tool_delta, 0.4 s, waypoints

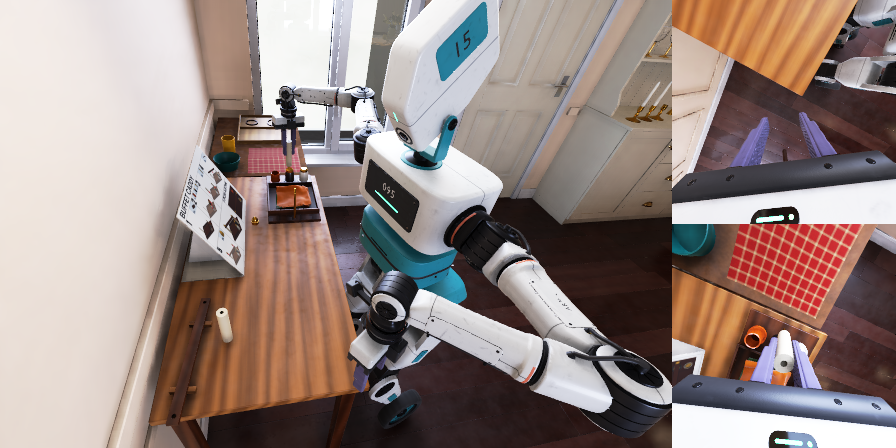R -151 690 1310, 0 100 0, 90 0 44, 25. L 128 659 315, 0 100 0, 68 0 73, 55. Base. Camera 837, 6 64 77, 100 -9 0

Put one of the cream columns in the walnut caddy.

R499500549500500500475 L500500500 B500500500
